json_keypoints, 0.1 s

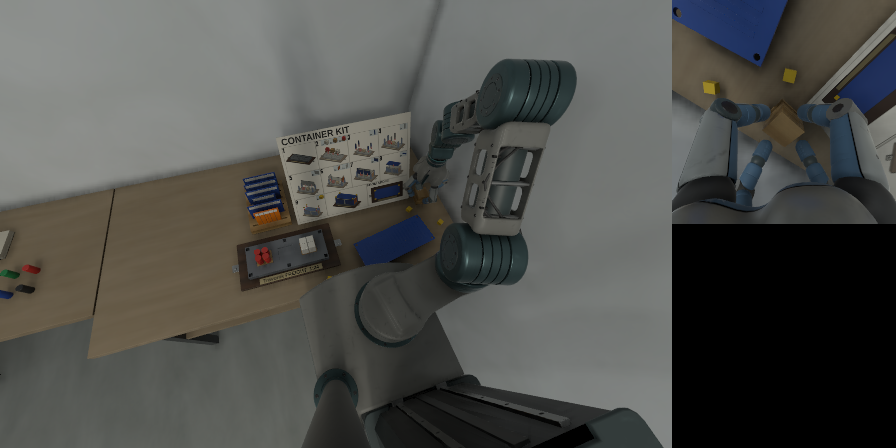R 415 -305 49, -1 -5 -100, 99 -13 0, 56, tips 0 -38 158, 37 0 158, 0 37 157, -37 0 158. Base. Head -17 62. Camera 2 144 785, 45 -14 -88, -29 -96 0
{"arm": {"points": [416.1, -299.2, 169.1, 377.7, -299.9, 49.3, 452.8, -310.1, 49.2], "thumb": [0.0, -37.6, 157.6], "index": [37.3, 0.0, 157.7], "middle": [0.0, 37.2, 157.4], "ring": [-37.3, 0.0, 157.6]}, "base": [0.0, 0.0, 0.000], "head": [-0.295, 1.081]}

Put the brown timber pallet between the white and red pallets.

{"arm": {"points": [416.6, -299.6, 163.6, 378.4, -300.4, 43.7, 453.3, -310.6, 43.8], "thumb": [0.0, -37.7, 157.5], "index": [37.4, 0.0, 157.7], "middle": [0.0, 37.3, 157.4], "ring": [-37.4, 0.0, 157.6]}, "base": [0.1, 0.0, 0.000]}
